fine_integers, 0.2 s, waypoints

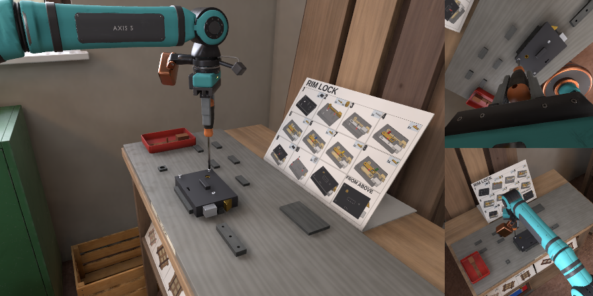R 750 36 209, 1 0 -100, -56 -83 0, 33. Camera 464 -708 478, 37 84 -41, 92 -40 0
75000,3600,20853,30039,-9142,117,3293

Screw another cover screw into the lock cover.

74862,3670,20579,25006,-18998,14,2336
